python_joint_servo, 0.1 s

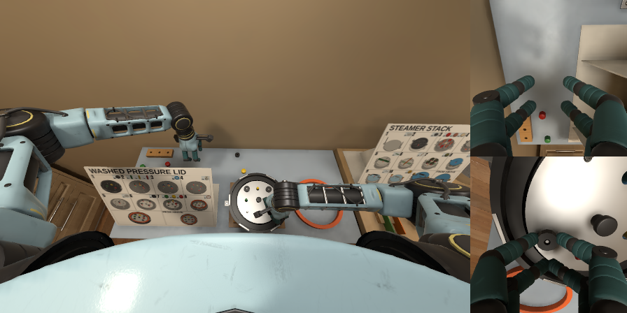R joints 41 51 -95 130 35 -84 63, 242 -154 88, 3 -8 -100, 92 40 0, 19, tips 19 -19 130, 19 16 130, -19 5 126, -19 -5 127. L joints 81 42 -107 98 79 -69 58, 459 171 156, 0 0 -100, -100 3 0, 34, tips 18 25 131, 19 -25 131, -19 -25 131, -19 25 131. Torso joints 907. Base. Head 0 60. Camera 119 1 730, 49 0 -87, 0 -100 0
right.servo_j([0.709, 0.887, -1.662, 2.270, 0.612, -1.458, 1.094])
right.gripper.move(0.019)
right.move_thumb(0.019, -0.019, 0.130)
right.move_index(0.019, 0.016, 0.130)
right.move_middle(-0.019, 0.005, 0.126)
right.move_ring(-0.019, -0.005, 0.127)
left.servo_j([1.413, 0.725, -1.861, 1.708, 1.384, -1.201, 1.007])
left.gripper.move(0.034)
left.move_thumb(0.018, 0.025, 0.131)
left.move_index(0.019, -0.025, 0.131)
left.move_middle(-0.019, -0.025, 0.131)
left.move_ring(-0.019, 0.025, 0.131)
torso.move(0.907)
base.move(0.000, 0.000, 0.000)
head.move(-0.001, 1.052)

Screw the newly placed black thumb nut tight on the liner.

right.servo_j([0.705, 0.888, -1.651, 2.268, 0.618, -1.461, 1.123])
right.gripper.move(0.004)
right.move_thumb(0.019, 0.003, 0.120)
right.move_index(0.019, -0.015, 0.112)
right.move_middle(-0.019, -0.017, 0.113)
right.move_ring(-0.019, 0.017, 0.113)
left.servo_j([1.412, 0.723, -1.860, 1.705, 1.385, -1.201, 1.006])
left.move_thumb(0.018, 0.026, 0.131)
left.move_middle(-0.019, -0.024, 0.131)
